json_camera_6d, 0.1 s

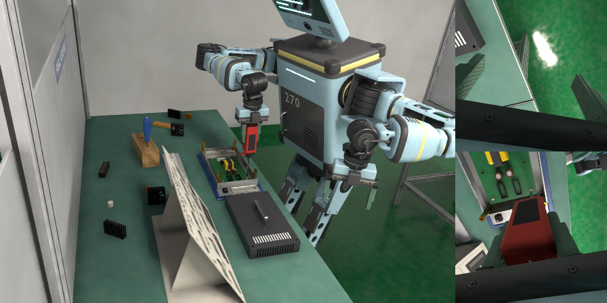R 82 -50 1412, -4 88 47, 96 -10 27, 42. L 343 142 1112, -6 89 45, 97 16 -19, 110. Base. Camera 806, 6 -88 -46
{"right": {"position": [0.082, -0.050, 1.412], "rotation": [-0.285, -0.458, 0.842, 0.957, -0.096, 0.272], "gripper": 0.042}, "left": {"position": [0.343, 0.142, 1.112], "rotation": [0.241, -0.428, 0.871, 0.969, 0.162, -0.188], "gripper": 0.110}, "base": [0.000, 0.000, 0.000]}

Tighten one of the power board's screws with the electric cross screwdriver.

{"right": {"position": [0.082, -0.051, 1.411], "rotation": [-0.286, -0.458, 0.842, 0.957, -0.096, 0.273], "gripper": 0.032}, "left": {"position": [0.343, 0.142, 1.113], "rotation": [0.241, -0.428, 0.871, 0.969, 0.162, -0.188], "gripper": 0.110}, "base": [0.000, 0.000, 0.000]}
